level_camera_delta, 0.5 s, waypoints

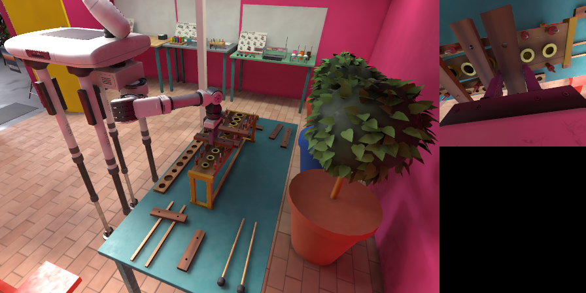R -22 630 950, 0 100 -1, -36 -1 -93, 41. Base. Camera 933, 1 58 82, 100 -1 0

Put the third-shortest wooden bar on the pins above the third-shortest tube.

R509512515500500500487 B500500500
